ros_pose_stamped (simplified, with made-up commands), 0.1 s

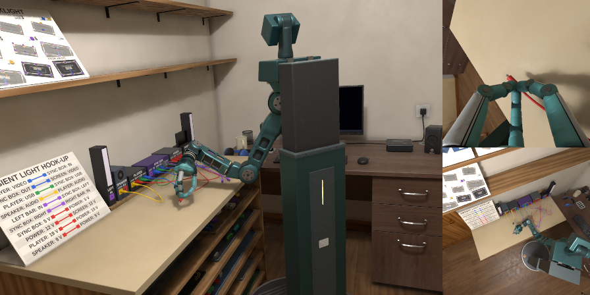R 144 455 879, -46 39 -80, 62 -50 -60, 0, tips 0 -8 152, 8 4 149, -7 4 149. Base. Camera -1232 844 1426, 89 -38 -25, -41 -91 -9
pose: {position: {x: 0.1441, y: 0.4552, z: 0.8790}, orientation: {x: -0.857, y: -0.405, z: 0.133, w: 0.289}}
gripper: {position: 0.0000}
thumb: {thumb_x: 0.0000, thumb_y: -0.0083, thumb_z: 0.1522}
index: {index_x: 0.0076, index_y: 0.0044, index_z: 0.1493}
middle: {middle_x: -0.0067, middle_y: 0.0039, middle_z: 0.1488}
base: {forward: 0.0000, left: 0.0000, turn_left: 0.000}

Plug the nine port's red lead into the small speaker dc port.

pose: {position: {x: 0.1524, y: 0.4527, z: 0.9045}, orientation: {x: -0.846, y: -0.386, z: 0.086, w: 0.357}}
thumb: {thumb_x: 0.0000, thumb_y: -0.0025, thumb_z: 0.1495}
index: {index_x: -0.0072, index_y: -0.0045, index_z: 0.1382}
middle: {middle_x: 0.0079, middle_y: -0.0039, middle_z: 0.1378}
